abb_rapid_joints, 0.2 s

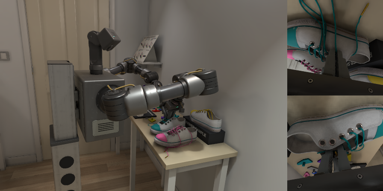R joints 104 17 -101 102 -57 11 86, 513 -5 89, 3 39 -92, -100 -5 -5, 12. L joints 106 29 -111 112 -35 6 -90, 510 34 88, 9 -59 -80, 100 6 6, 3. Torso joints 609. Base. Camera -154 -898 507, 45 86 -25, 89 -46 4
T_ROB_R: MoveAbsJ [104.2,16.9,-100.6,102.1,-57.4,11.2,86.3], vmax, fine, tool0;
T_ROB_R: g_MoveTo 12.4;
T_ROB_L: MoveAbsJ [106.4,28.5,-111.4,112.0,-35.1,6.4,-90.4], vmax, fine, tool0;
T_ROB_L: g_MoveTo 3.4;
Set_torso [609.3];
Set_base [0.0,0.0,0.0];

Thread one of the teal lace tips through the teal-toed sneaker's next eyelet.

T_ROB_R: MoveAbsJ [104.1,16.9,-100.6,102.2,-57.4,11.2,86.3], vmax, fine, tool0;
T_ROB_R: g_MoveTo 0.4;
T_ROB_L: g_MoveTo 18.4;
Set_base [-0.1,0.0,0.0];
